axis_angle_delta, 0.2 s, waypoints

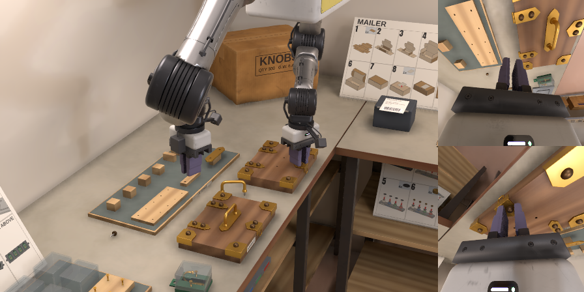R 9 -50 852, 2 -2 -100, 45 89 -1, 16. L 155 296 949, 0 0 -100, -94 34 0, 9. Base. Camera -539 1464 1648, 42 -80 -43, -89 -46 -1

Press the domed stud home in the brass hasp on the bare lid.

right position: 0.0 0.0 0.5; rotation: 0.83 0.56 0.00 1.2
left position: 0.0 0.0 0.0; gripper: 1.0
base: 0.0 0.0 0.0
